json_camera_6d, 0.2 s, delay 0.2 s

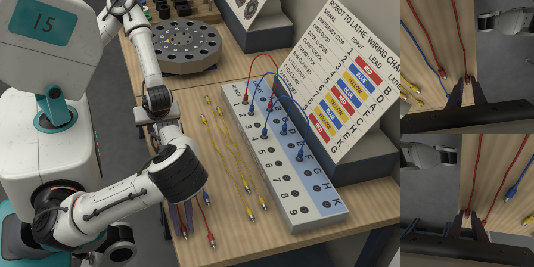R -42 244 1125, 14 96 25, 96 -19 19, 23. L -144 -16 1396, -14 29 95, -96 18 -19, 23. Base. Camera 973, 0 -72 -69
{"right": {"position": [-0.042, 0.244, 1.125], "rotation": [-0.232, -0.217, 0.948, 0.963, -0.188, 0.193], "gripper": 0.023}, "left": {"position": [-0.144, -0.016, 1.396], "rotation": [0.228, 0.940, -0.255, -0.964, 0.182, -0.194], "gripper": 0.023}, "base": [0.000, 0.000, 0.000]}

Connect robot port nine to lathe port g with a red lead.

{"right": {"position": [-0.042, 0.243, 1.125], "rotation": [-0.232, -0.217, 0.948, 0.963, -0.187, 0.193], "gripper": 0.000}, "left": {"position": [-0.144, -0.016, 1.396], "rotation": [0.229, 0.940, -0.255, -0.964, 0.182, -0.194], "gripper": 0.000}, "base": [0.000, 0.000, 0.000]}
